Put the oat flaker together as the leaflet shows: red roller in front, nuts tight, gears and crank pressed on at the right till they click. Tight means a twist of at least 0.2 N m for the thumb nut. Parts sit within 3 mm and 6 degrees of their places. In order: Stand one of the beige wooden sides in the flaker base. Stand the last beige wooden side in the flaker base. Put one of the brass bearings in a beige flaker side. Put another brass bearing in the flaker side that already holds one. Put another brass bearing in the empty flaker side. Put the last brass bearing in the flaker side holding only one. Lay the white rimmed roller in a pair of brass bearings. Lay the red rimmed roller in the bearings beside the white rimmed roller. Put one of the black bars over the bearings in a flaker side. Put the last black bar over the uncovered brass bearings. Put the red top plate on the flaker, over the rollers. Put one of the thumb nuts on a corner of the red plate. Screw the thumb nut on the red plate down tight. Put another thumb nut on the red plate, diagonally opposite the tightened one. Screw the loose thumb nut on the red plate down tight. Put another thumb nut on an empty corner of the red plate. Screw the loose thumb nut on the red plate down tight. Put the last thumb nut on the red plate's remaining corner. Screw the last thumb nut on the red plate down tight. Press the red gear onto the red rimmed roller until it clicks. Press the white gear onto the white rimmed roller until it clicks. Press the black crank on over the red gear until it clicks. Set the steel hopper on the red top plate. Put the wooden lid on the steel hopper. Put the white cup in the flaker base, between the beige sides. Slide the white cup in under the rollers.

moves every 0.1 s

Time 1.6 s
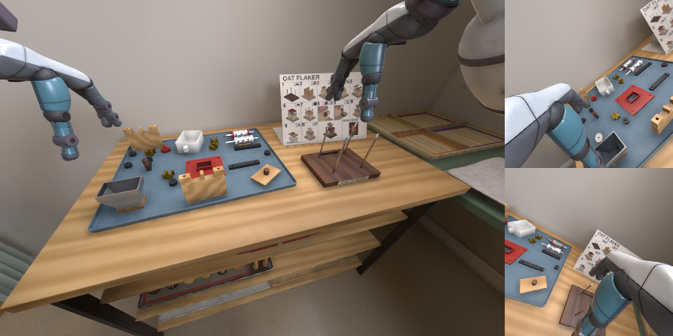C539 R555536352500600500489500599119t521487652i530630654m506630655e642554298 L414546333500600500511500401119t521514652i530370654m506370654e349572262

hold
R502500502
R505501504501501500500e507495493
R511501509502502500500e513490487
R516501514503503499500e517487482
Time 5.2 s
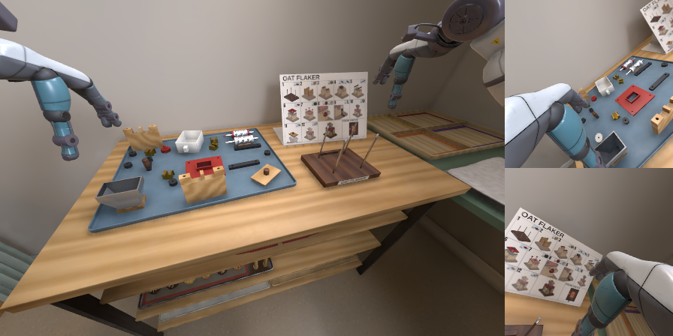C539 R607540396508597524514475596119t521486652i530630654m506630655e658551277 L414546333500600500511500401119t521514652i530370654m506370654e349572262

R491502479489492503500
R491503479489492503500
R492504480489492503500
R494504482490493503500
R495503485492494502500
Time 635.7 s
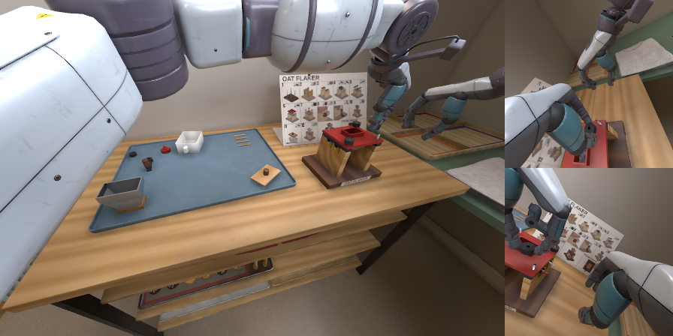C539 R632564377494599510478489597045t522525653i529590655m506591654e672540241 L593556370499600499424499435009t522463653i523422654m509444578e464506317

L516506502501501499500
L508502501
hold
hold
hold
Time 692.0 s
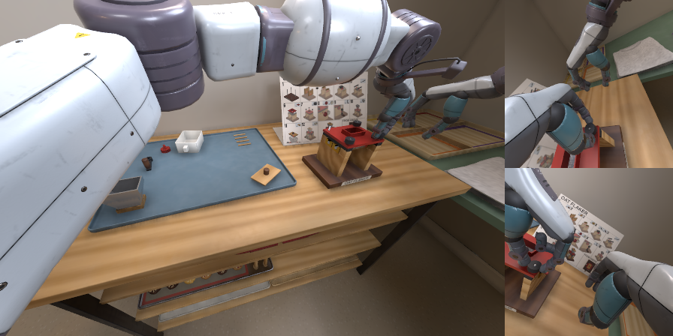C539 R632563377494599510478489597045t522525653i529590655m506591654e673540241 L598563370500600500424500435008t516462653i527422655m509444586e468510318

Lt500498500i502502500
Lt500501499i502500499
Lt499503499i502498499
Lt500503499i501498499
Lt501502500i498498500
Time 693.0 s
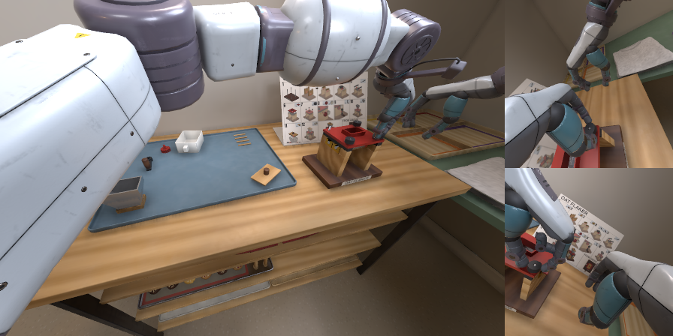C539 R632563377494599510478489597045t522525653i529590655m506591654e673540241 L598563370500600500424500435011t521464652i524421654m509444586e468510318

Lt501489498i500512498
Lt499490499i501511498
Lt499490498
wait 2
Li502511497
Lt499490498
hold
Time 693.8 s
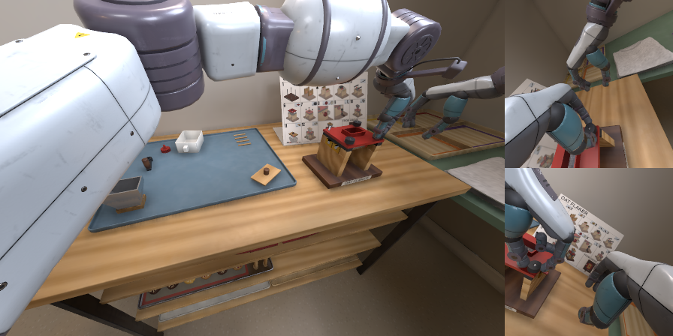C539 R632563377494599510478489597045t522525653i529590655m506591654e673540241 L598563370500600500424500435009t520462653i524422655m509444586e468510318

Li502511497
hold
Lt499500499i501501499
Lt499503499i501498499
Lt499503499i501498499
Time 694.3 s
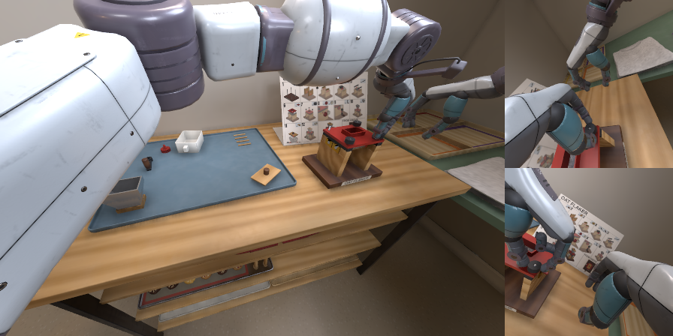C539 R632563377494599510478489597045t522525653i529590655m506591654e673540241 L598563370500600500424500435011t519463653i525421655m509444586e468510318

Lt500502500
Lt501501500i499499500
Lt502501500
Lt502500500i499500500
Lt501497500i499503500
Lt501492499i500508499
Lt501489498i500511498
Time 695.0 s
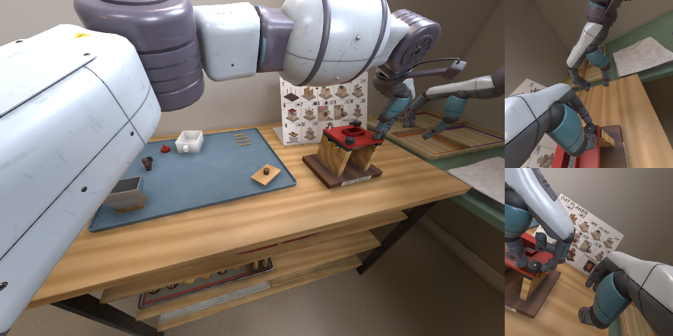C539 R632563377494599510478489597045t522525653i529590655m506591654e673540241 L598563370500600500424500435011t521464652i524421654m509444586e468510318

Lt499489498i501512498
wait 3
Li502511497
hold
hold
Li502511497
hold
Lt500499500i501502500
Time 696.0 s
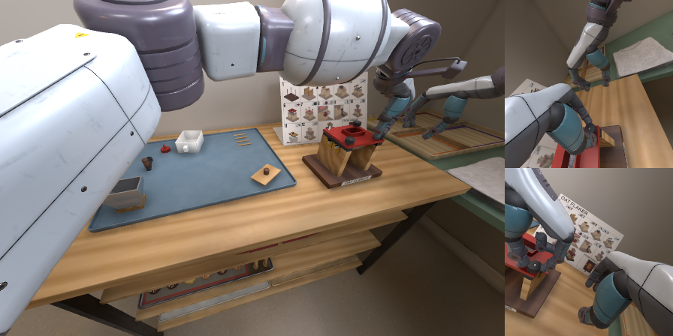C539 R632563377494599510478489597045t522525653i529590655m506591654e673540241 L598563370500600500424500435009t520462653i524422655m509444586e468510318

Lt499502500i501498500
L499500500t499503499i501497499
hold
L500499500t501502500
Li499500500
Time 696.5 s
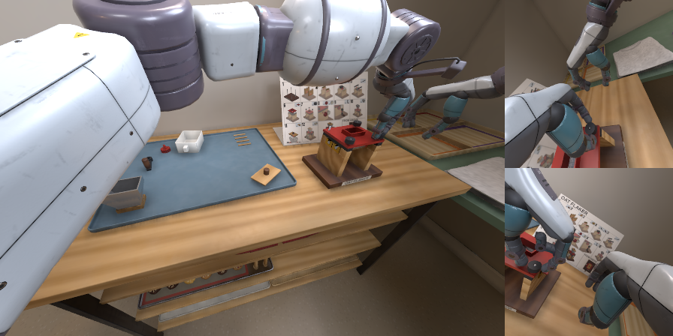C539 R632563377494599510478489597045t522525653i529590655m506591654e673540241 L598563370500600500424500435014t519466652i525419654m509444586e468509318

hold
Lt501498500i499502500
Lt502493499i500506499
Lt502489498i501511498
Lt502489498i501512498
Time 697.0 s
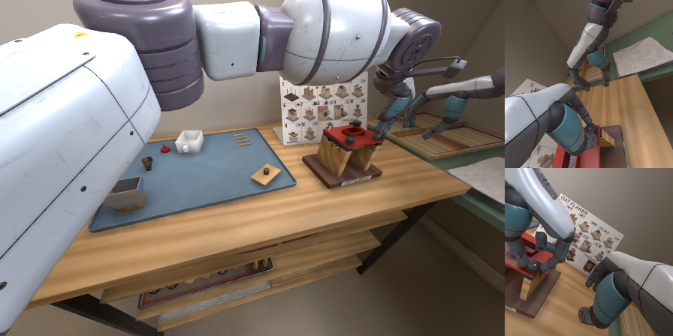C539 R632563377494599510478489597045t522525653i529590655m506591654e673540241 L598563370500600500424500435010t521463652i524421654m509444586e468509318

Lt499490498
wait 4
Li502511497
hold
hold
hold
Lt501494499i501507498
Lt500500499i500501499
Lt500504500i501497500
hold
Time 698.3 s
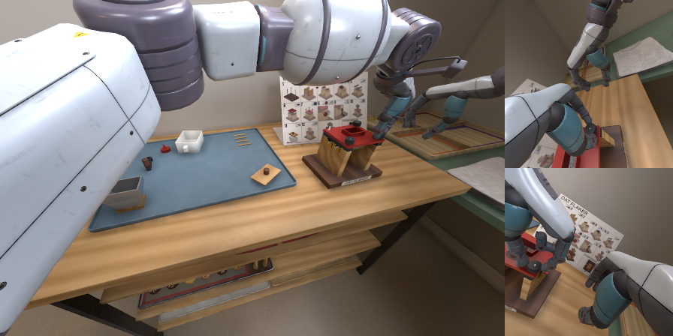C539 R632563377494599510478489597045t522525653i529590655m506591654e673540241 L598563370500600500424500435012t520465652i525420655m509444586e468509318

Li500499500
hold
Lt501500500
Lt500499500
Lt501500500i499500500m500501503
Lt501500501i499499500m500501506
Li499499500
hold
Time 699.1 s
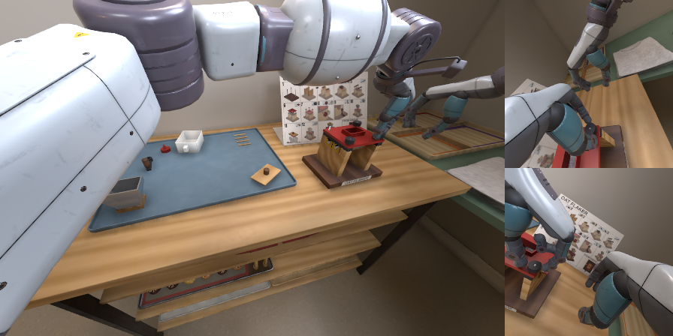C539 R632563377494599510478489597045t522525653i529590655m506591654e673540241 L598563370500600500424500435014t521466653i523418655m509445592e468509318

hold
Lt500496500i500503500
Lt500494500i500504500
Li500505500
Lt500498499i500502499
Lt501495498i501505498m500500498
Lt501493498i501507498m500501496
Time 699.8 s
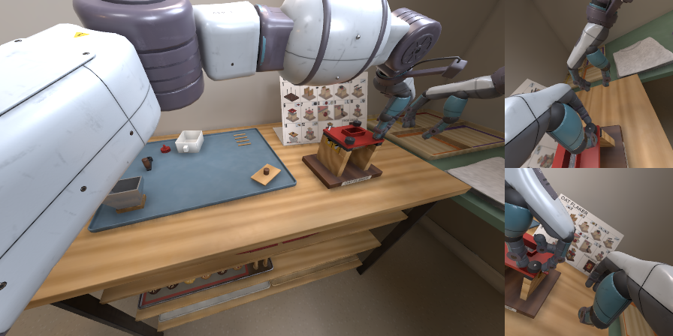C539 R632563377494599510478489597045t522525653i529590655m506591654e673540241 L598563370500600500424500435010t521463653i523420655m509445592e468509318

hold
Lm500500496
Lm500500496
Lm500500496
Lm500500496
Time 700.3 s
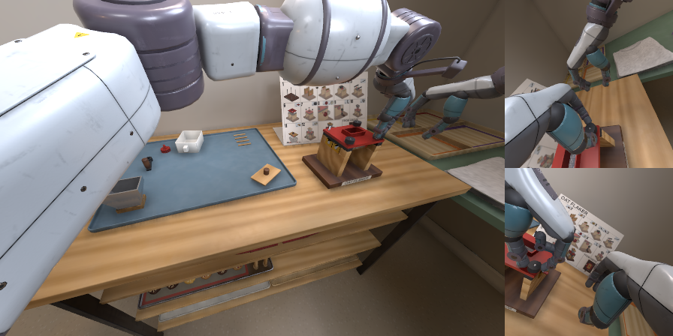C539 R632563377494599510478489597045t522525653i529590655m506591654e673540241 L598563370500600500424500435009t521463653i523421655m509446585e468509318

hold
Lm500500496
hold
Lm500499497
hold
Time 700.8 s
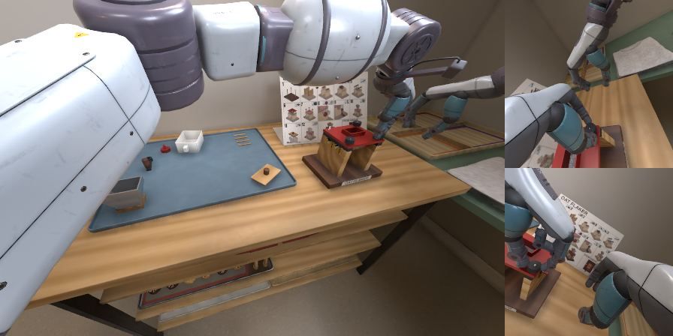C539 R632563377494599510478489597045t522525653i529590655m506591654e673540241 L598563370500600500424500435009t521463653i523421655m509445580e468509318

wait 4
Lt501497499i501503499m500500502
Lt500504500i500496500m500500503
Lt500505500i500495500m500500504
Lm500500503
Lm500500503
hold
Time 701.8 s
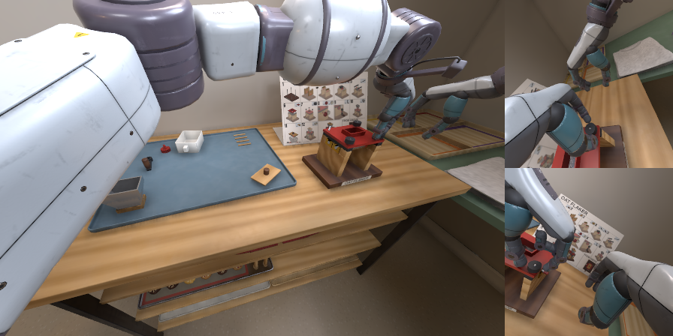C539 R632563377494599510478489597045t522525653i529590655m506591654e673540241 L598563370500600500424500435017t521467653i523416655m509445585e468509318

Lt500499500i500501500m500500502
Lt500495500i500505500
Lt501491499i501509499
Lt501488498i501512498m500500501
Lt499491498
Lt497491498i502509498m500500501
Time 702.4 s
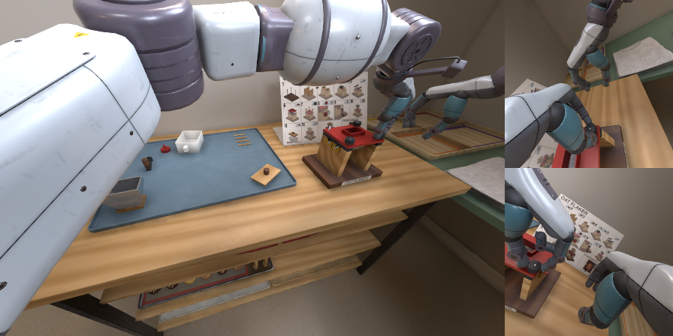C539 R632563377494599510478489597045t522525653i529590655m506591654e673540241 L598563370500600500424500435009t521462653i523421655m509445587e468509318

Lt497491498i504509498m500500501
Lt495490498i505510498
Lt495489498i506511497
Lt495488498i506512497
Lt495487499i505512498m500500501
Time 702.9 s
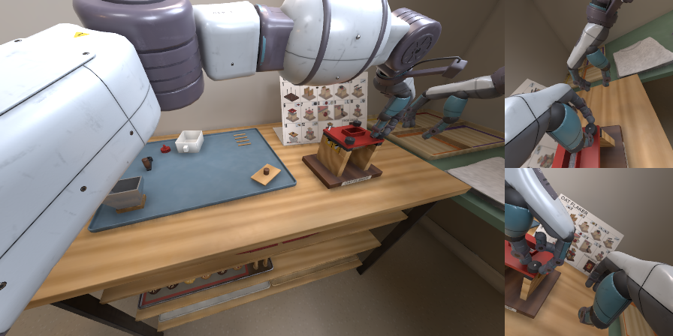C539 R632563377494599510478489597045t522525653i529590655m506591654e673540241 L598563370500600500424500435005t512460653i533424655m509445587e468509318

Lt497486499i503512498
Lt499487499i501512498
Lt496497500i503503500
Lt495501499i504500499
Lt496503500i504498499
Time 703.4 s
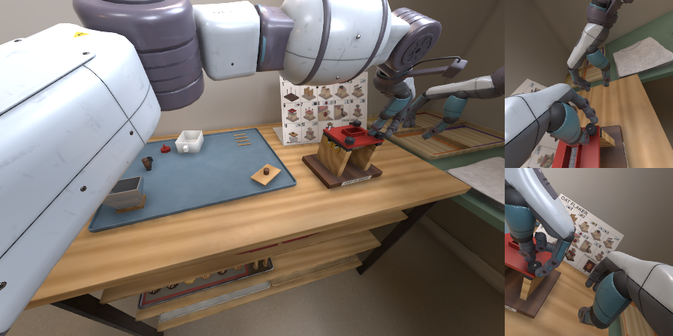C539 R632563377494599510478489597045t522525653i529590655m506591654e673540241 L598563370500600500424500435000t503455653i540428655m509445588e468509318

L500501500t501506500i500495500
Lt508509500i492491500
Lt515509500i486491500
Lt515507500i485493500
Lt511501500i491500500
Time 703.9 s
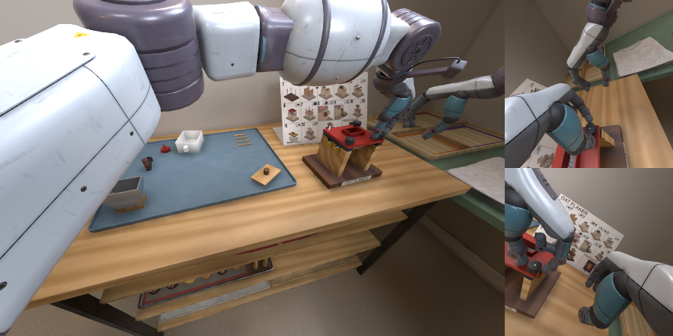C539 R632563377494599510478489597045t522525653i529590655m506591654e673540241 L598563370500600500424500435015t518466653i526416655m509445588e468509318

Lt505494499i496506499
Lt503490498i500511498
Lt500490498i501510498
Lt499491498
Lt498491498i503509498
Lt496490498i504509498
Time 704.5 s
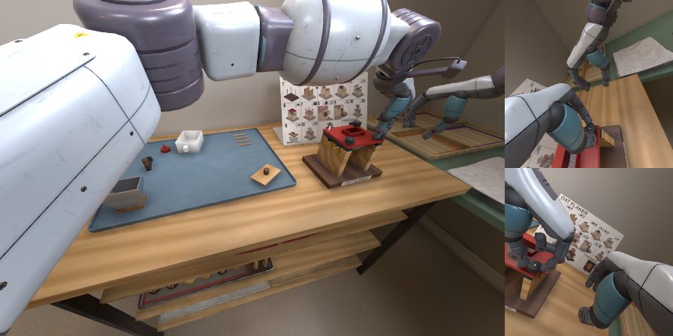C539 R632563377494599510478489597045t522525653i529590655m506591654e673540241 L598563370500600500424500435009t520462653i525421655m509445588e468509318

Lt495489498i506510498
Lt494488499i506511498
Lt495487499i505512498
Lt496487498i503512497
Lt498487498i502512497
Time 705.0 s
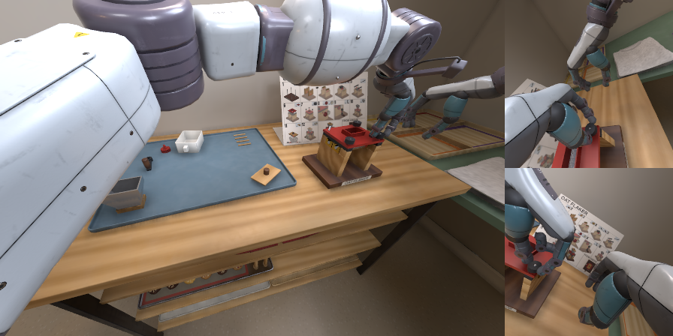C539 R632563377494599510478489597045t522525653i529590655m506591654e673540241 L598563370500600500424500435002t509457654i536426655m509445588e468509318

Lt495496499i504504499
Lt494499500i504501500
Lt494501500i504498500
Lt498503500i501496500
Lt505507500i495492500
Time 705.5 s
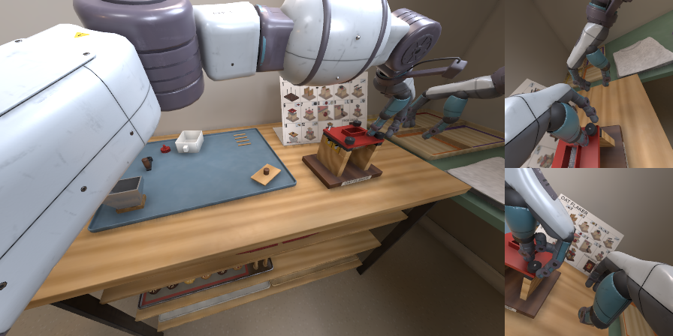C539 R632563377494599510478489597045t522525653i529590655m506591654e673540241 L598563370500600500424500435002t503457654i541425655m509445588e468509318

Lt513509500i488491500
Lt517509500i485492500
Lt513504499i489498500
Lt507497499i494504499
Lt503491498i499510498
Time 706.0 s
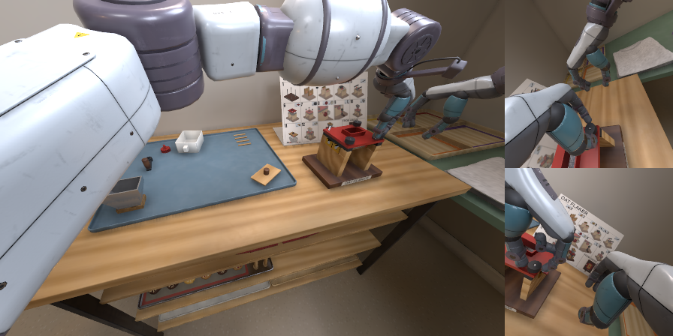C539 R632563377494599510478489597045t522525653i529590655m506591654e673540241 L598563370500600500424500435011t521464653i524419654m509445588e468509318

Lt501489498i500511498
Lt499491498i501509498
Lt498491498i502509498
Lt496491498i504509498
Lt495490498i505510498
Lt494489499i506511498
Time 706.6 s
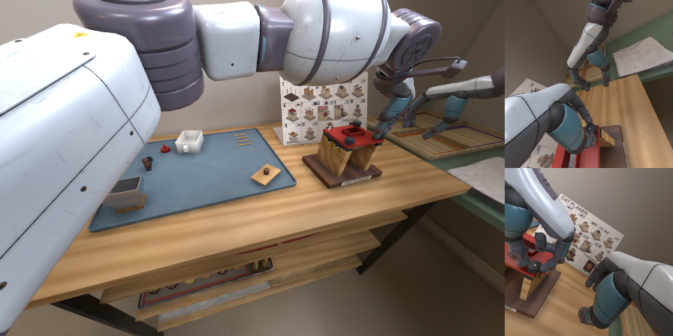C539 R632563377494599510478489597045t522525653i529590655m506591654e673540241 L598563370500600500424500435008t519462653i527422655m509445588e468509318

Lt493487499i506512498
Lt494486498i505512497
Lt495486498i503513497
Lt497486498i501513497
Lt493496499i504501500
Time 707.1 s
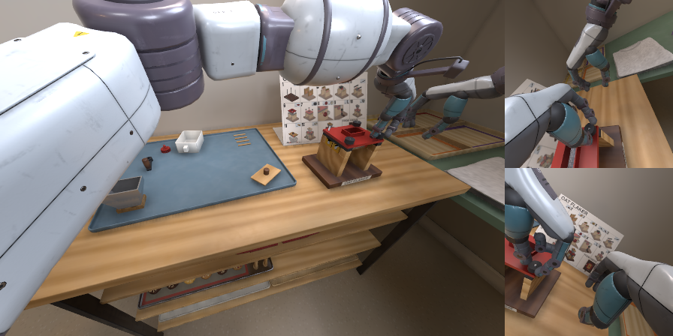C539 R632563377494599510478489597045t522525653i529590655m506591654e673540241 L598562369500600500424500435001t510459655i537429654m509445588e468509318

Lt491498498i505497500
Lt493499498i504495500
Lt501505499i498493500
Lt510509500i491491500
Lt515509500i485492500
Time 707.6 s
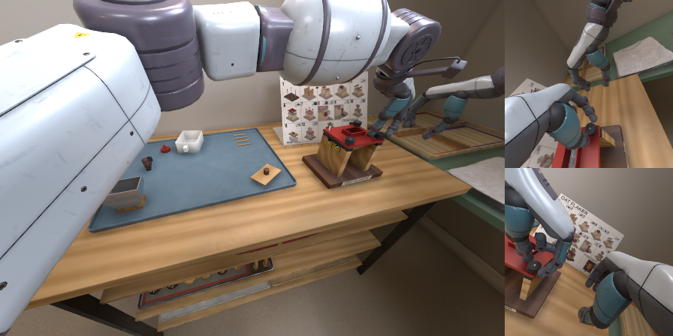C539 R632563377494599510478489597045t522525653i529590655m506591654e673540241 L598563370500600500424500435007t507461653i537421654m509445588e468509318

L500499500t515506500i487495500
Lt510500500i492501500
Lt505493499i497507499
Lt502489498i500511498
Lt499490498i501510498
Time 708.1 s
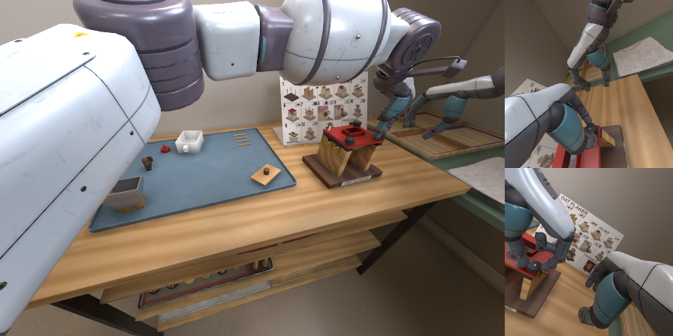C539 R632563377494599510478489597045t522525653i529590655m506591654e673540241 L598563370500600500424500435009t521462653i524421654m509445588e468509318

Lt498491498
Lt497491498i503509498
Lt496490498i505509498
Lt494489498i506510498
Lt493488499i506511498
Lt494487499i505512498
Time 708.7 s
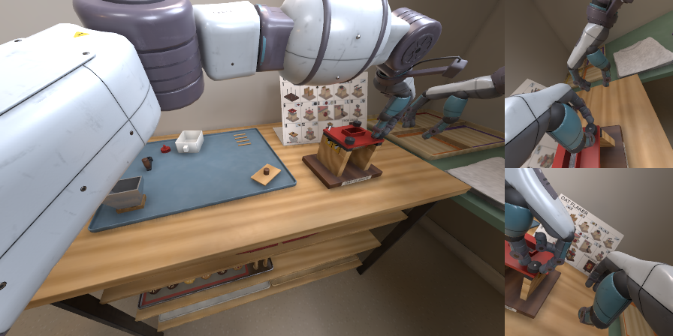C539 R632563377494599510478489597045t522525653i529590655m506591654e673540241 L598562370500600500424500435007t515461654i531423655m509445588e468509318

Lt495486499i504512498
Lt497486498i502513497
Lt493494498i503503499
Lt492497498i505498500
Lt492499498i505496500
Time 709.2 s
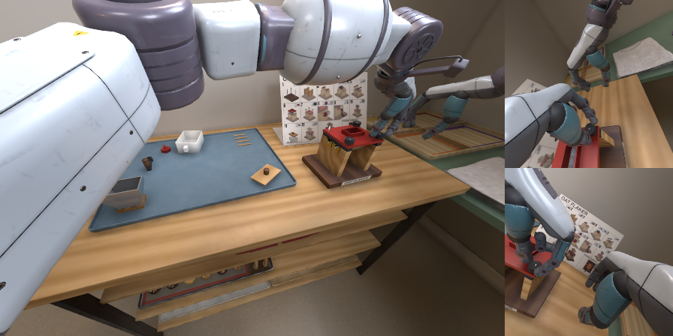C539 R632563377494599510478489597045t522525653i529590655m506591654e673540241 L598562370500600500424500435000t506457654i539428654m509445588e468509318

Lt498503499i501495500
L500499499t506508500i493492500
Lt514510500i487491500
Lt516508500i484493500
Lt512502500i489498500
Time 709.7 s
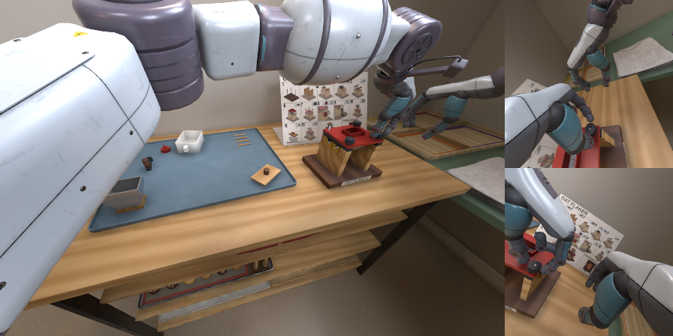C539 R632563377494599510478489597045t522525653i529590655m506591654e673540241 L598562370500600500424500435014t515465653i529417654m509445588e468509318

Lt506495499i495505499
Lt503490499i500510499
L500500500t502489498i501511498
Lt499491499
Lt498491498i503509498
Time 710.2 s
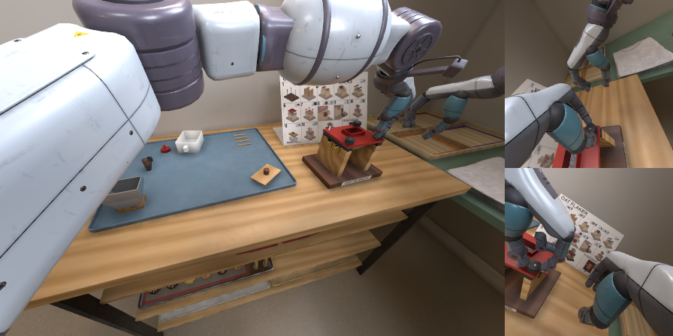C539 R632563377494599510478489597045t522525653i529590655m506591654e673540241 L598562370500600500424500435009t521462653i524421654m509445588e468509318

Lt496491498i504509498
Lt495490498i506510498
Lt494489499i506511498
Lt494488499i506512498
Lt494487498i504512497
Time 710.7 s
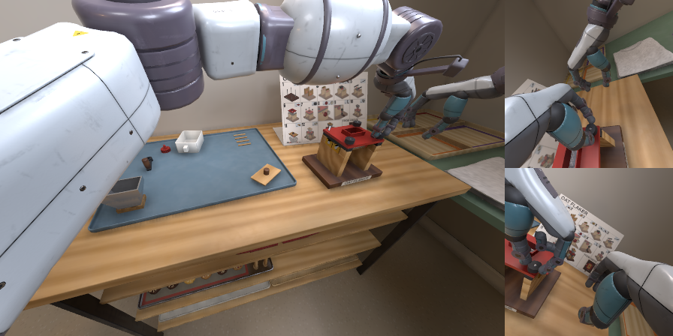C539 R632563377494599510478489597045t522525653i529590655m506591654e673540241 L598562370500600500424500435005t514460654i534424655m509445588e468509318

Lt495486498i502513497
hold
Lt492497499i504499501
Lt490499498i506496500
Lt493501498i504494500
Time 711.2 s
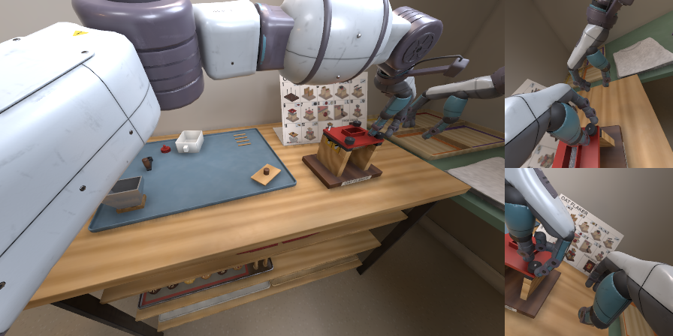C539 R632563377494599510478489597045t522525653i529590655m506591654e673540241 L598562370500600500424500435000t503457653i540428654m509445588e468509318

L500501502t502506499i497492500
Lt511509500i489490500
Lt517509500i485492500
Lt514505500i487496500
Lt508498500i493503500
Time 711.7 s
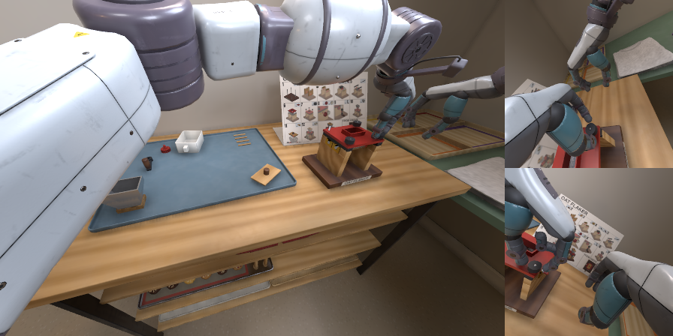C539 R632563377494599510478489597045t522525653i529590655m506591654e673540241 L598562370500600500424500435015t520466653i525417654m509445588e468509318

L500500500t504492499i498509499
Lt502489498i500511498
Lt499491498i501509498
Li502509498
Lt499492498
Lt498491498i503509498
Lt497491498i503509498
Li504509498
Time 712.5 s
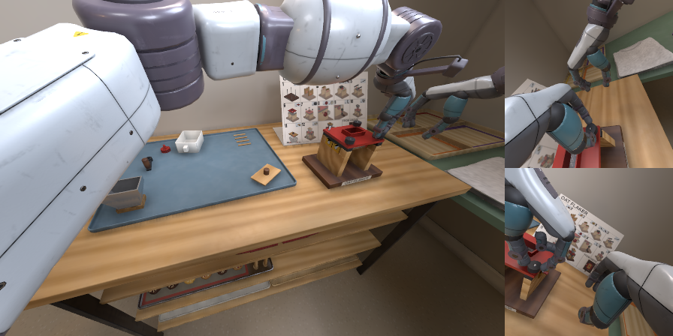C539 R632563377494599510478489597045t522525653i529590655m506591654e673540241 L598562370500600500424500435008t519461653i526421655m509445588e468509318

Lt497491499i504510498
Lt497491499
hold
Lt495500500i502500500
Lt495503499i503497499
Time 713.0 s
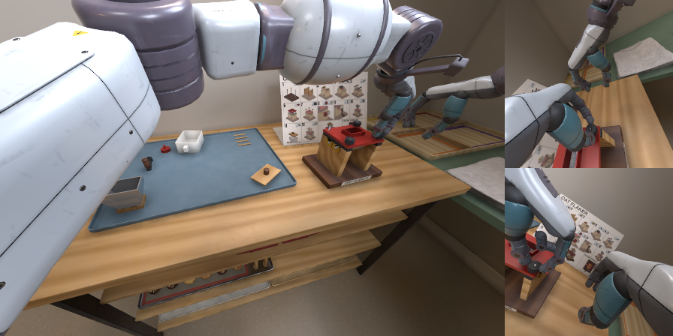C539 R632563377494599510478489597045t522525653i529590655m506591654e673540241 L598562370500600500424500435007t516461654i530422655m509445588e468509318

Lt495504499i503496499
Lt500504500i500496500
L500499500t504504500i495496500
Lt508503500i493497500
Lt508502500i493498500
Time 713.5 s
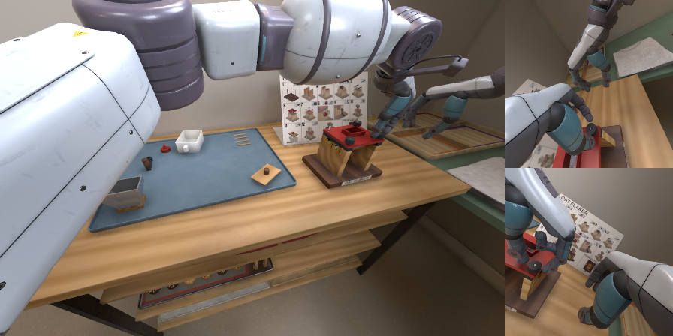C539 R632563377494599510478489597045t522525653i529590655m506591654e673540241 L598562370500600500424500435015t516466653i528417654m509445588e468509318

Lt506498500i496502500
Lt503493499i498507499
Lt502489498i500512498
Lt499490498i501511498
hold
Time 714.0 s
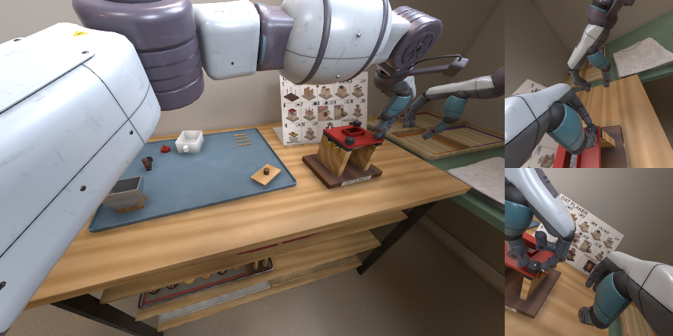C539 R632563377494599510478489597045t522525653i529590655m506591654e673540241 L598562370500600500424500435008t521462653i524422654m509445588e468509318

hold
Lt499492498i502508498
Lt498492498
Li502508498
Li502508498
Lt498492498
Li502508498
Lt498501500i501500500
Lt498504500i502497500
Lt498506500i502495500
Li501496500
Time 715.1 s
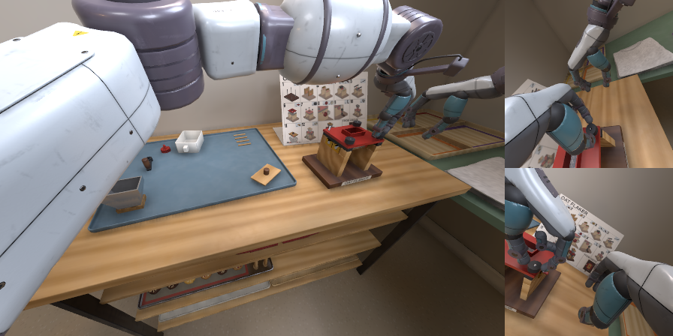C539 R632563377494599510478489597045t522525653i529590655m506591654e673540241 L598562370500600500424500435012t517464653i528419654m509445588e468509318

Lt501503500i498497500
Lt503502500i497499500
Lt504501500i496499500
Lt504499500i498501500
Lt502495500i499505500
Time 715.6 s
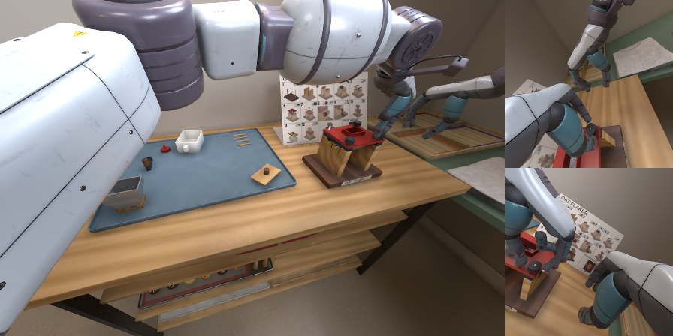C539 R632563377494599510478489597045t522525653i529590655m506591654e673540241 L598562370500600500424500435016t520467653i524416654m509445588e468509318

Lt501490499i500510499
Lt501488499i501511499
Lt499491499i501509498
hold
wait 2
Lt499492498i502508498
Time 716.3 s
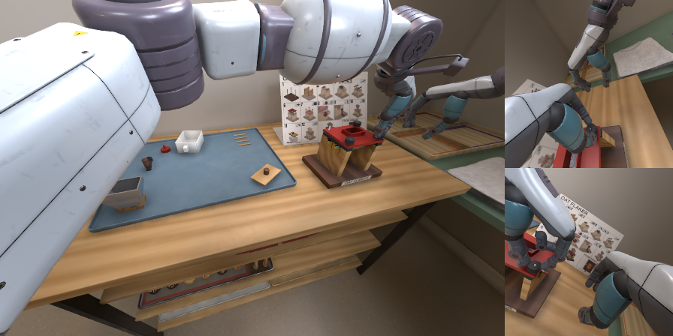C539 R632563377494599510478489597045t522525653i529590655m506591654e673540241 L598562370500600500424500435008t520461653i524421655m509445588e468509318

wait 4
Lt500495498i501506498
Lt500501499i501500499
Lt499506500i501495500
hold
Li499496500
Lt501502500
